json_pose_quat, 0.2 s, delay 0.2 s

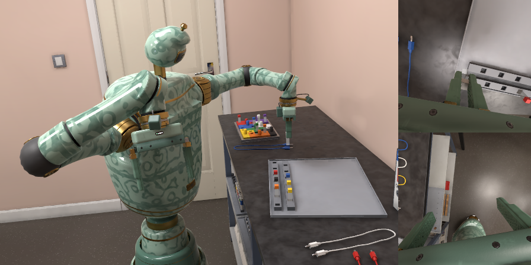R 367 -422 300, 23 -19 -95, -62 -78 1, 110. L 392 382 127, 0 -1 -100, 39 -92 1, 12. Base. Camera 887 -1104 702, -49 80 -33, 86 49 -9
{"right": {"position": [0.367, -0.422, 0.300], "rotation": [0.054, 0.934, -0.323, 0.144], "gripper": 0.110}, "left": {"position": [0.392, 0.382, 0.127], "rotation": [0.007, 0.980, 0.201, -0.002], "gripper": 0.012}, "base": [0.000, 0.000, 0.000]}

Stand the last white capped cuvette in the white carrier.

{"right": {"position": [0.367, -0.422, 0.301], "rotation": [0.055, 0.934, -0.324, 0.145]}, "left": {"position": [0.344, 0.490, 0.127], "rotation": [0.001, 0.976, 0.219, -0.002], "gripper": 0.000}}
